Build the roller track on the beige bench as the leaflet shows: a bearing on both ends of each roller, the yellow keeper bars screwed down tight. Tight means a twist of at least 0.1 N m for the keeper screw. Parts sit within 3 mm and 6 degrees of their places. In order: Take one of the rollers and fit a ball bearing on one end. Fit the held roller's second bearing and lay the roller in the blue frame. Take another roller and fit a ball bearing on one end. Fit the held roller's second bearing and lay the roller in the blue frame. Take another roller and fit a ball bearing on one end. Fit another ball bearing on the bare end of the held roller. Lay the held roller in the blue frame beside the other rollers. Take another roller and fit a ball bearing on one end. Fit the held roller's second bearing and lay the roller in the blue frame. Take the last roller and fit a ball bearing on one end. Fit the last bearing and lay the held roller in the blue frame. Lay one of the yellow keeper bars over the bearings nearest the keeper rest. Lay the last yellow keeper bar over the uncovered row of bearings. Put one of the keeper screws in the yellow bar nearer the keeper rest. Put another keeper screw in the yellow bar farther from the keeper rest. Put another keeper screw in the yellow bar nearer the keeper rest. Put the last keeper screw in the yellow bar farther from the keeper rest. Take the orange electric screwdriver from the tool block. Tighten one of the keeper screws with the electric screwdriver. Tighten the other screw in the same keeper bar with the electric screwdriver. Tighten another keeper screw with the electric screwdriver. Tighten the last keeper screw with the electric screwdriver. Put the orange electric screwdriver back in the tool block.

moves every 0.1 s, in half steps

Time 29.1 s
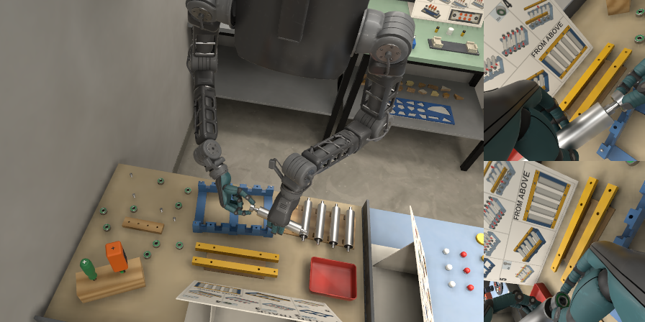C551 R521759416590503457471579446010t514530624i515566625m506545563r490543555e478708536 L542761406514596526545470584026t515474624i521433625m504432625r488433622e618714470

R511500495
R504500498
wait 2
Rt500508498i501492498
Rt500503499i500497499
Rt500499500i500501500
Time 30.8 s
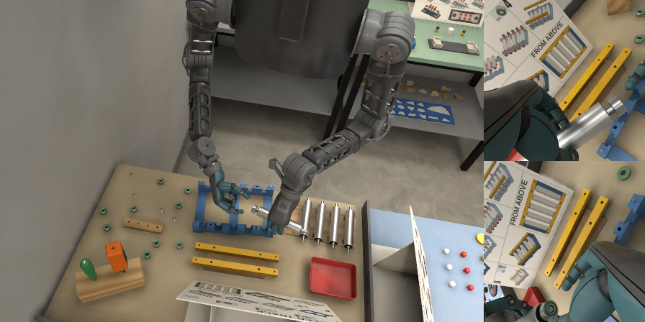C551 R513760419591510459466577446023t515521624i515573625m506543573r490541565e474707538 L542761406514595526545470584026t515474624i521433625m504432625r488433622e618714470

R408510535507482555500m500500501 L500498500500516500500
R412516533508480560500 L498498499500532500500
R421522527510480561500 L500500500498550499500
R427522526509480563500 L500498500500564500500
R431524527509480563500 L500498503500572500500
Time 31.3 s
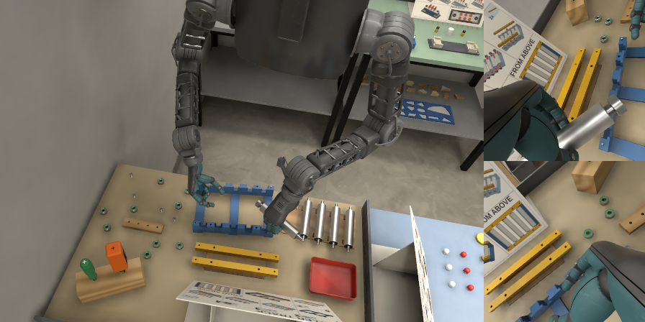C551 R491766428577559476440556443023t515521624i515573625m506543574r490541565e465702542 L543761406523595519573470561026t515474624i521433625m504432625r488433622e623713463

R432524525509480563500 L500498500500574500500
R434524524509480563500 L500500503500574500500
R434526526509480563500 L502500501500574500500
R433528528509480563500 L503498502500574500500
R431532527509480563500 L502498504502574501500
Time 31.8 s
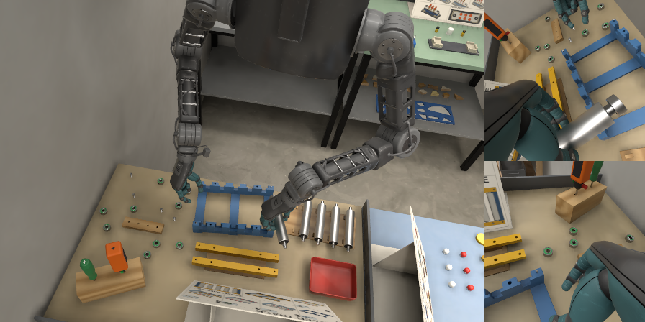C551 R473774435537593492428523434023t515521624i515573625m506543574r490541565e464701544 L543761406530595500595470504026t515474624i521433625m504432625r488433622e630708448

R431540527508482560500 L502498504502574501500
R437550526508482557500 L502498501500574500500
R456552520506486544500 L503500502501574498500e493486455
R479548509503492527500 L503500502501574498500
R493532503502498511500 L503498502500574500500
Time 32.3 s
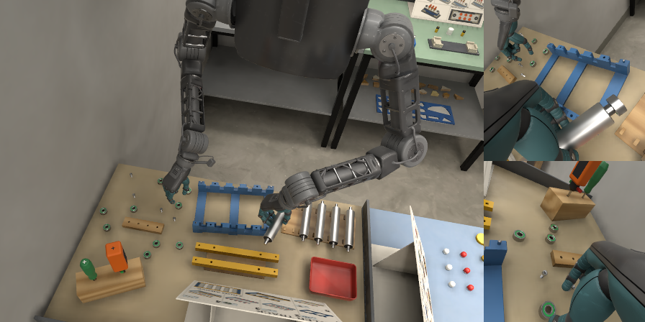C551 R460786440501600499432500427023t515521624i515573625m506543574r490541565e467702543 L544761406524595483578470445026t515474624i521433625m504432625r488433622e630704436

L504498501500574500500t499477493r500505498
L504500501500574500500
L504500501500574500500
L506498502500574500500
L504498501501574498500r500503499
